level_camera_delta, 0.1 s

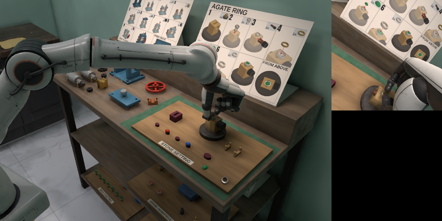R 171 557 797, -1 100 0, 75 1 66, 0, tips 25 50 155, 26 79 157, 9 63 92, -14 59 82, -31 59 74. Camera 641, 0 55 83, 100 0 0

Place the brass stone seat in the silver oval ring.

R500500500500500500503t500497500i500503500m500499500r500501501l501499500
